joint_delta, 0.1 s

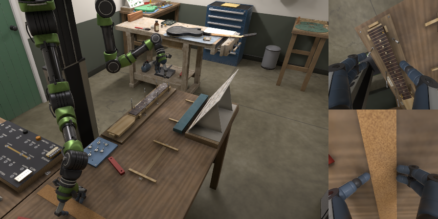R joints 36 25 59 -36 -63 -116, 509 -606 867, 0 0 -100, 0 100 0, 53, tips 0 -36 133, 12 35 134, -12 34 135. L joints 43 -5 127 40 -105 124, 373 400 1036, 0 -1 -100, 87 -50 0, 74, tips 0 46 146, 12 -44 146, -12 -44 147. Torso joints 744. Base. Camera 1113 -940 1787, -38 73 -57, 88 48 2

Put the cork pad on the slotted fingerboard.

R501500497499503501499t500500500i500500500m500500500 L500500500500500500501t500500500i500500500m500500500
